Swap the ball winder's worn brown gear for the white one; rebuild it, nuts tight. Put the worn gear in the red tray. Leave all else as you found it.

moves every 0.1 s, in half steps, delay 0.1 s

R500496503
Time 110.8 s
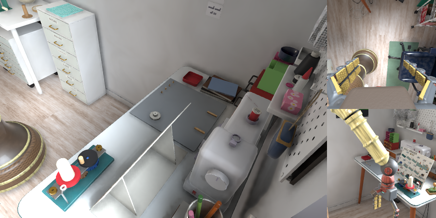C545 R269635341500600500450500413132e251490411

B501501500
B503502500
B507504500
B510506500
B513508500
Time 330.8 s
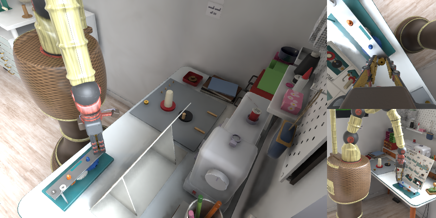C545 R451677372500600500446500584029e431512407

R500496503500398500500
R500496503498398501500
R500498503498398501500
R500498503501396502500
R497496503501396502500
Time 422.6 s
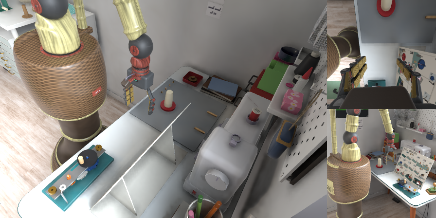C545 R492657415499600498584500446097e447497442

R568484579
R568484579503500497500
R568482579
R565484578
R567490577
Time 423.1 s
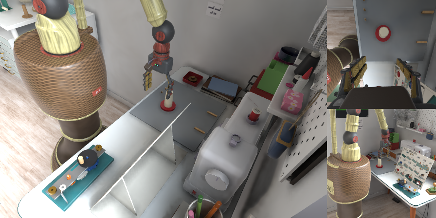C545 R511653437499600499584500446097e454498454

R562504574
R544530552
R523552528
R508550509
R501532502
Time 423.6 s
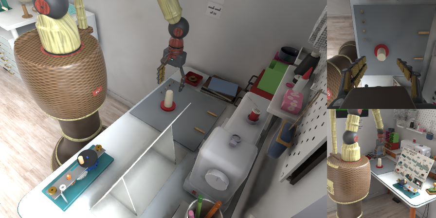C545 R523661451499600499584500446097e465506459

R496512498
R496502498
hold
hold
hold
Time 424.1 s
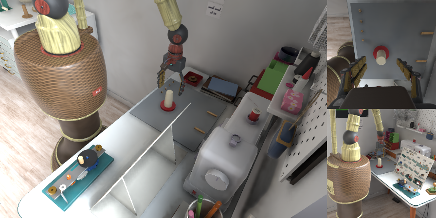C545 R523664451500600500584500446097e466507458

hold
hold
R497496497
hold
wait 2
R497510500
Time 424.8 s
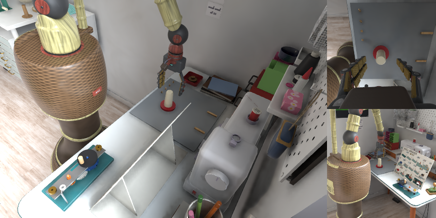C545 R523664450500600500584500446097e466507458

R496526498
R496542498
R497552500
R497558500
R497558500
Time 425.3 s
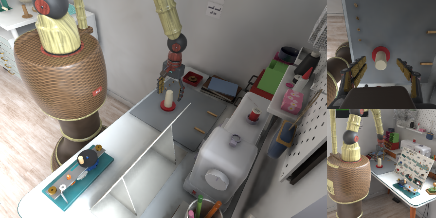C545 R523676450499600500584500446097e473516457

R497556500
R494552499
R496540498
R497524500
R497510500
